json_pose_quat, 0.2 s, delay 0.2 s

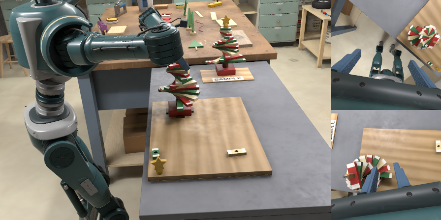R 423 -212 253, 52 -8 -85, -15 -99 0, 36. L 402 111 430, 0 0 -100, 0 -100 0, 110. Base. Camera -139 -1273 708, 36 81 -47, 90 -44 -7
{"right": {"position": [0.423, -0.212, 0.253], "rotation": [0.023, 0.960, -0.072, 0.271], "gripper": 0.036}, "left": {"position": [0.402, 0.111, 0.430], "rotation": [0.000, 1.000, 0.000, 0.000], "gripper": 0.110}, "base": [0.000, 0.000, 0.000]}

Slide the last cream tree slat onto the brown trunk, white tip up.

{"right": {"position": [0.429, -0.296, 0.193], "rotation": [0.027, 0.963, -0.103, 0.249]}, "left": {"position": [0.401, 0.112, 0.430]}}
